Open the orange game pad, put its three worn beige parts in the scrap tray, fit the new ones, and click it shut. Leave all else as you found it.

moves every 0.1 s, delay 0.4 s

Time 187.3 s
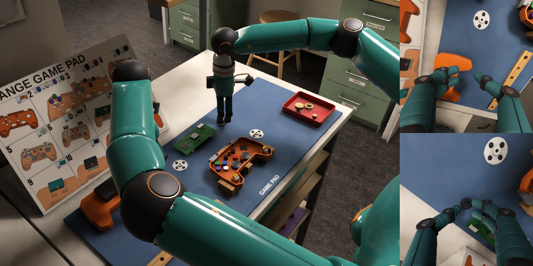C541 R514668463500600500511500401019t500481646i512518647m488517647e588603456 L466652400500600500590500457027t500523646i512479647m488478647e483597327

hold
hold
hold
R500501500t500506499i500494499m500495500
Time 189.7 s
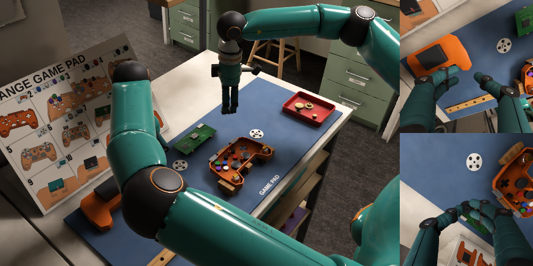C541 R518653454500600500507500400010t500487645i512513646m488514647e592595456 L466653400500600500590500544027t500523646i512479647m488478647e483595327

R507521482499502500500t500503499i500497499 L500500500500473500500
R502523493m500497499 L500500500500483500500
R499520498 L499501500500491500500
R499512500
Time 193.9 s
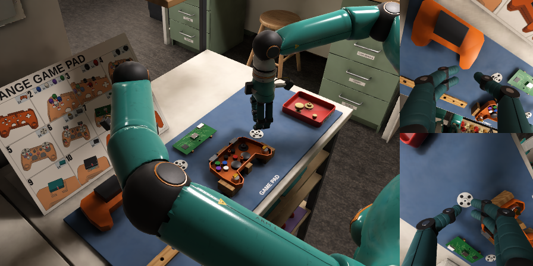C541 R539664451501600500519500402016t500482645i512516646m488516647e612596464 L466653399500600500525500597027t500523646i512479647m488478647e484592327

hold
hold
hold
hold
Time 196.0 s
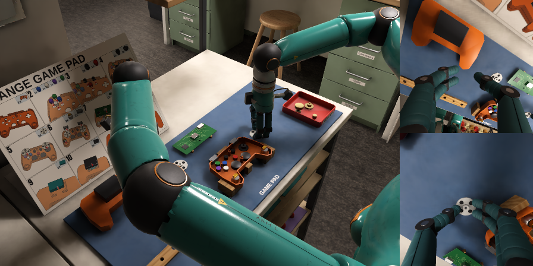C541 R539672452500600500519500402019t500481645i512518647m488518647e612599465 L466653399500600500525500597027t500523646i512479647m488478647e484592327

R500495500 L500499500500494500500
R500488500 L500499500500487500500
R500477500 L500500499500477500500
R500469499 L500501499500468500500
R498467495 L499500500500461500500
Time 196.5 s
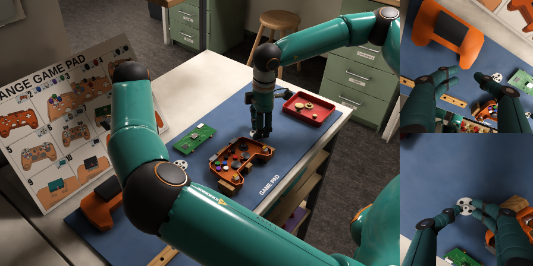C541 R539672452500600500519500402019t500481646i512518646m488518647e612599465 L466653399500600500525500597027t500523646i512479647m488478647e484592327

R494472489500500499500e493486493 L499500501500458500500e504492503
R486483477e481488491 L500500501500456500500
R480493465500499499500e475492490 L500499500500455500500
R479500463500499500500t500504499 L500499500500456500500
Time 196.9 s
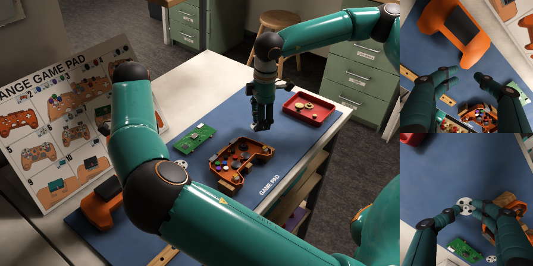C541 R539662452500600500519500402019t500481646i512518646m488518647e613596464 L466653399500600500492500600027t500523646i512479647m488478647e485591327

R482505467 L500500500500456500500
R489511479 L501500500500459500500
R495515490 L500501500500464500500
R498514496 L500501501500473500500
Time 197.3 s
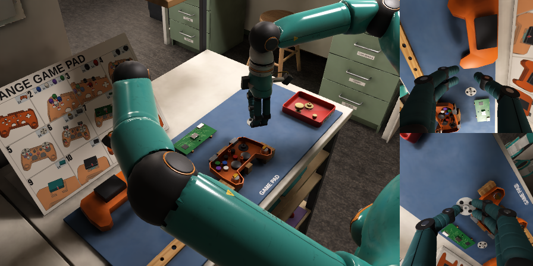C541 R534654442501600500519500402019t500481646i512518646m488518647e606591461 L466653399500600500433500574027t500523646i512479647m488478647e486588328

R499511499500499500500 L500501500500482500500
R499506500m500496499 L500500500500492500500
hold
L500500500500500500500
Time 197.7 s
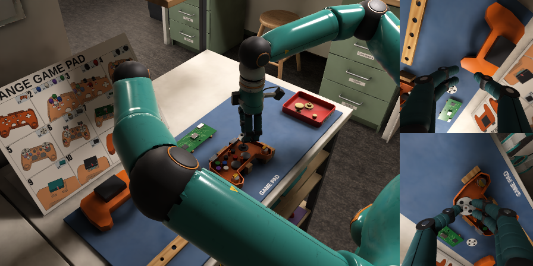C541 R528658432501600500519500402019t500481646i512518646m488518647e598592458 L466653399500600500403500522027t500523646i512479647m488478647e487586328

hold
hold
hold
hold
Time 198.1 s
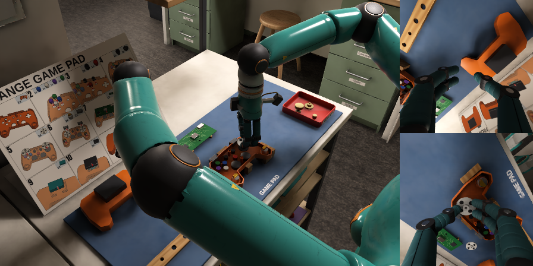C541 R528661432501600500520500402019t500481646i512518646m488518647e597593458 L466653399500600500400500506027t500523646i512479647m488478647e488586328

R499503500
R497507500
R497507500
R499504500
R500502500
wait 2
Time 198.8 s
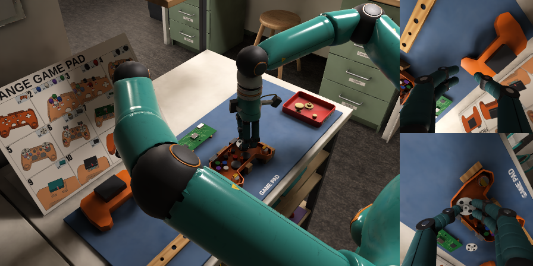C541 R527663432501600500520500402019t500481646i512518646m488518647e597594458 L466653399500600500400500506027t500523646i512479647m488478647e488586328

hold
Rm500497499 L505501506
Rt500501499i500499500m500499499 L512501513
Rt500498499i500502500m500501499 L520502522
R500499501t500497500m500502500 L526502529
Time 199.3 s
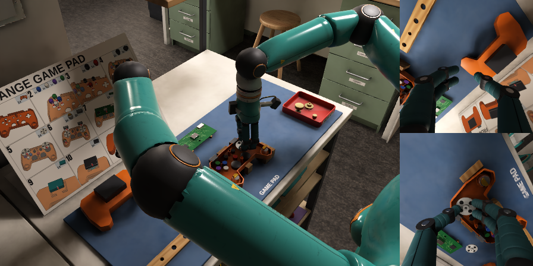C541 R527664432501600500520500402019t500481646i512518646m488518647e596595458 L466653399500600500400500506027t500523646i512479647m488478647e488586328

R500494500 L530502534
R501488500 L531504535
R502482506500499500500 L527511528
R503478515500496500500 L519519519
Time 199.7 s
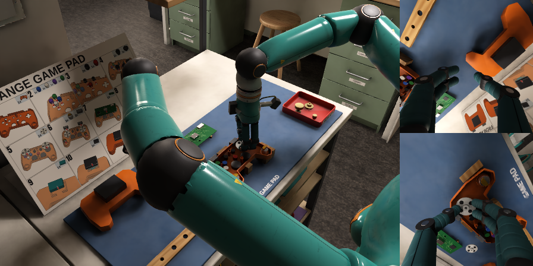C541 R527664432501600500520500402020t500481645i512518646m488518646e596595458 L470653405500600500400500506027t500523646i512479647m488478647e490586333

R505482528500492500500 L510523510
R507490539500489500500 L504523504
R508495547500487500500 L501518501
R507497551500485500500e515503506 L499510501
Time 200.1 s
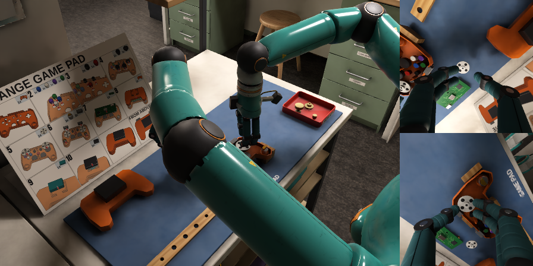C541 R528659433500600500521500402023t500479646i512519646m488520647e597593458 L483656419500600500400500506027t500523646i512479647m488478647e496589345

R507498553500485500500 L499505500e501500501
R508498552500485500500
R508499547501486500500
R506501541501488500500
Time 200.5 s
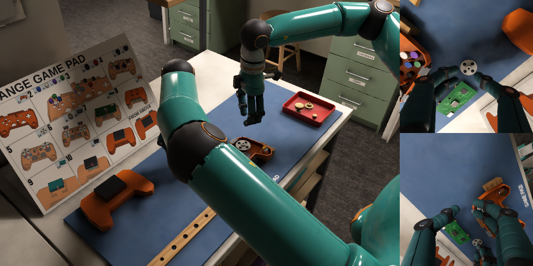C541 R530654449500600500536500407024t500479646i512520646m488520647e604593461 L486665421500600500400500506027t500523646i512479647m488478647e497594348

R504501530501491500500
R503501519501494500500
R501500510
R500500503500499500500
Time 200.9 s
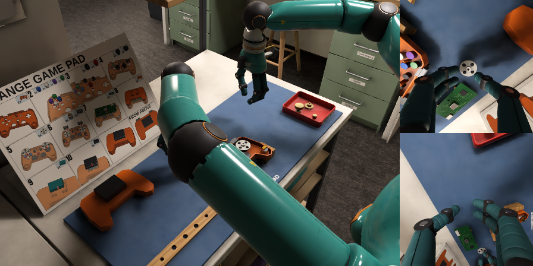C541 R534653471500600500555499417024t500479646i512520646m488520647e608596463 L486666421500600500400500506027t500523646i512479647m488478647e497594349

R500500500
hold
Rt500505500i500497500m500496500
Ri500496500m500495500 L499504499
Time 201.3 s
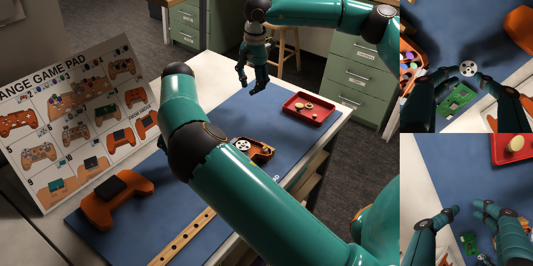C541 R535653481500600500563500423024t500479646i512520646m488520647e608597463 L486666421500600500400500506027t500523646i512479647m488478647e497594349

Rt500505500m500495500 L498508499
Rt500505500i500496500m500495500 L498511499
Rt500504500i500496500m500496500 L499510500
Ri500496500 L500507500
Rt500505498i500497499m500496498 L500504500
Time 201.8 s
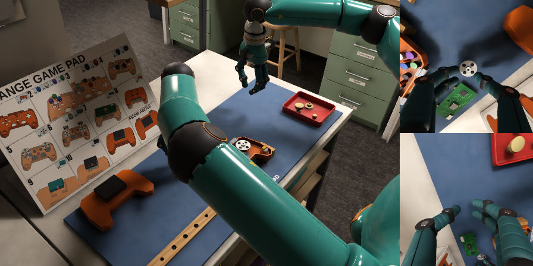C541 R535653481500600500564500423019t500482646i512518646m488517647e608597463 L486667421500600500400500506027t500523646i512479647m488478647e497594349

Rt500501500i500498500m500499500 L500502500
hold
hold
hold
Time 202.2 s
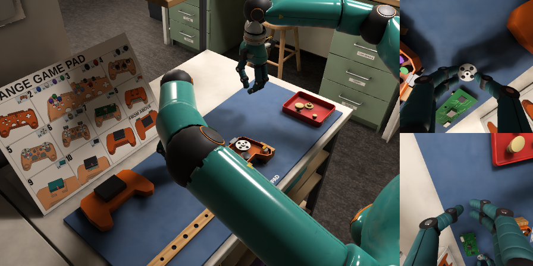C541 R535653481500600500564500423009t500487646i512513646m488512647e608597463 L485671421500600500400500506027t500523646i512479647m488478647e496596349

Lt500495500i500505500m500504500
Li500506500m500505500
Lt500495500
Lt500499500i500501500m500501500
Lt500496498i500503498m500502499
Lt500495498i500504498m500502499
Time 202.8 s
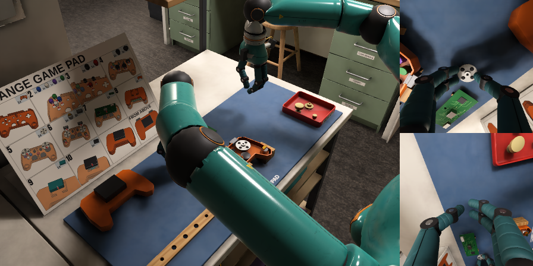C541 R535653481500600500564500423007t500488646i512512646m488512647e608597463 L485671421500600500400500506024t500521646i512480647m488480647e496596349

hold
hold
R500500500500498500500 L500494500
R500500500500495500500 L500486499
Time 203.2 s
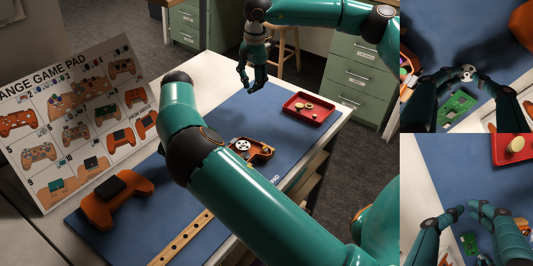C541 R535653481500600500564500423007t500488646i512512646m488512647e608597463 L485671421500600500400500506019t500519646i512482647m488482646e496596349

R500500501500492500500 L500475499
R500500501500491500500 L502467499
R500499501500492500500 L509466498
R500500500500494500500 L519472496
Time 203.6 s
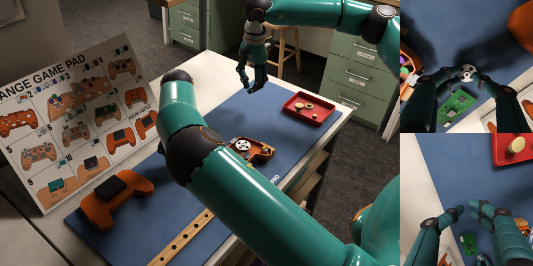C541 R535653481500600500565500424007t500488646i512512646m488512647e608597463 L485670421500600500400500506019t500519645i512482647m488482646e496596349

R500500500500497500500 L533485493
L543497490499499500500
L545503489
L541506490500499499500e506486496
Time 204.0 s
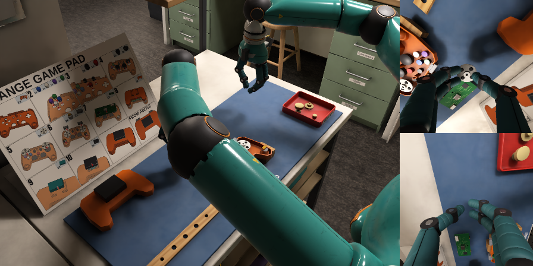C541 R535653481500600500574500433007t500488646i512512646m488512647e608598463 L488656420500600500400499506019t500519645i512482647m488482646e498589347

L529512493
L515516496
L506515499
L502511500
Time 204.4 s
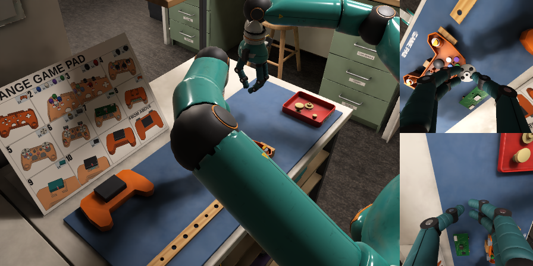C541 R535653481500600500575500434007t500488646i512512646m488512647e608598463 L506655416499600500400499505019t500519645i512482647m488482646e499582343

L500506500
hold
L500500500
hold
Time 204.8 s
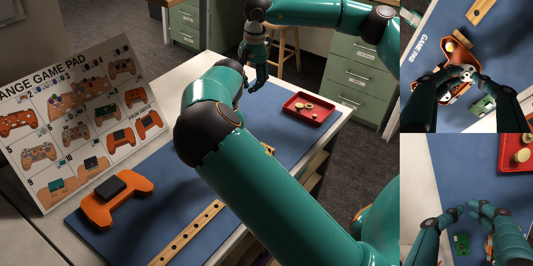C541 R535653481500600500575500434007t500488646i512512646m488512647e608598463 L512661414500600500400500505019t500519645i512482647m488482646e500580344

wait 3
L499502500
L499505499
L499505499
L500503500
hold
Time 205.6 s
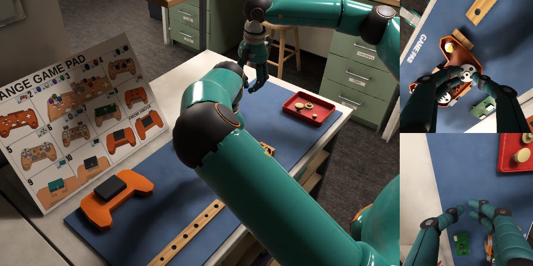C541 R535653481500600500575500434007t500488646i512512646m488512647e608598463 L512662414500600500400500505019t500519645i512482647m488482646e500581344

L501501500
hold
hold
R495501494 Li500504499
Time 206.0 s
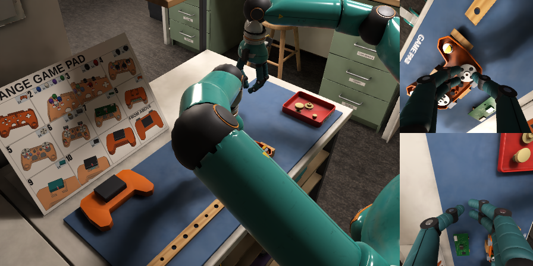C541 R535653481500600500575500434007t500488646i512512646m488512647e608598463 L512663414500600500400500505019t500519645i512482647m488482646e500582344

R488501488 Lt500497499i500503499m500501500
R479500481 Lt500500499i500500499m500499500
R471500476 L500499500t500502500i500498500m500498500
R466500471 L500495500t500503500i500497500
R465501468 L499489499m500498500
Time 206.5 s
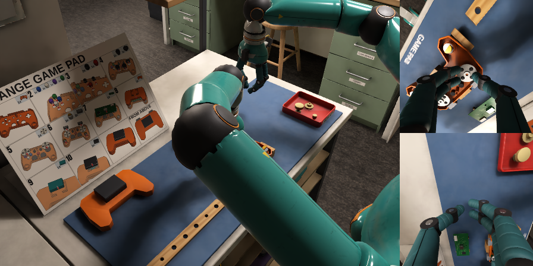C541 R535653480500600500575500434007t500488646i512512646m488512647e607598463 L512664414500600500400500505019t500519645i512482647m488482646e500582344

R465500467e466496481 L495481498t500501500i500499500
R463499467e465499478 L488475497
R462500468e463502475 L475480494
R464504468500499500500 L464489490
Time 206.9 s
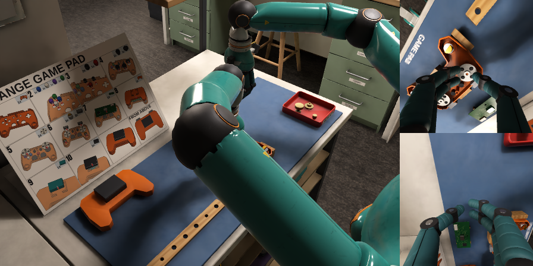C541 R523653470501600500575500434007t500488646i512512646m488512647e597598460 L512663414500600500400500505022t500520645i512481646m488481646e500582344

R467506472 L457495488
R473509477 L454496487
R483514486 L452497486
R492517493 L451496485
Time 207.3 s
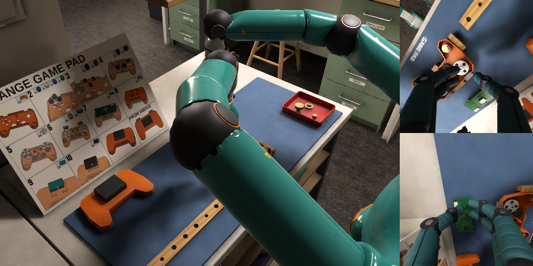C541 R507653456501600500575499434007t500488646i512512646m488512647e581598450 L506654413500600500400500505024t500521645i512480646m488480646e499579340

R497514498 L453496485
R499509500 L454496485
R500504500 L452496486e494508496
L450497487e496510501
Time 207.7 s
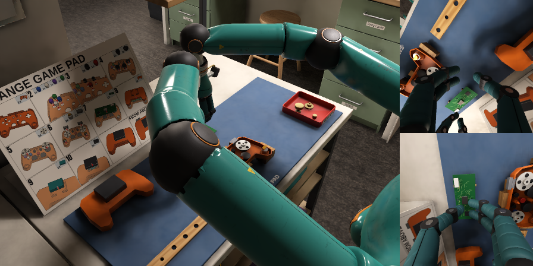C541 R495657446501600500575499434007t500488646i512511646m488512647e569602440 L486652407500600500400500505024t500521645i512480646m488480646e492582333

L453497487
L459498488
L469498490
L480499493
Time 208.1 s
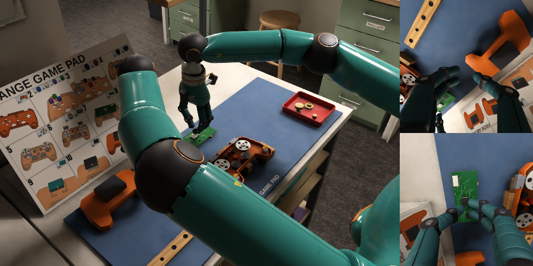C541 R494662446501600500575500434007t500488646i512511646m488512647e569604440 L466650401501600500400501505024t500521645i512480646m488480646e488586330

L490500497
hold
hold
hold
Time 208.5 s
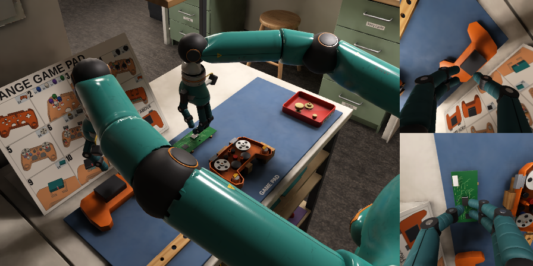C541 R494662446501600500575500434007t500488646i512511646m488512647e569604441 L448649396501600500400501505024t500521645i512480646m488480646e487591332

R500506500 Lt500509500i500491500m500491500
R500511500 Lt500517500i500483500m500483500
R500513500 Lt500524500i500475500m500475500
R500512499 Lt500525500i500474500m500474500
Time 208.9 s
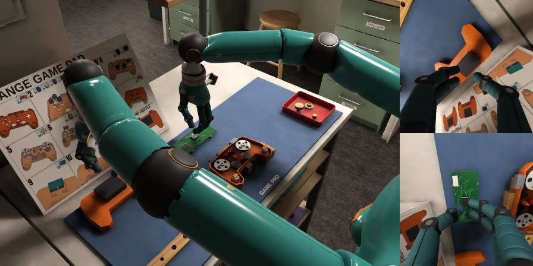C541 R495662446501600500575500434007t500488646i512511646m488512647e569604441 L445649395500600500400500505024t500521645i512480646m488480646e487593333

R500509499
R500506500
hold
Lm500499500
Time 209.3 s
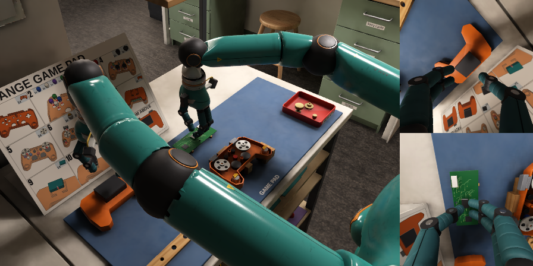C541 R494665446501600500575500434007t500488646i512511646m488512647e569605441 L445649395500600500400500505052t500535646i512466647m488466647e487592333

hold
hold
Rt500504500i500497500m500495500
Rt500505500i500496500
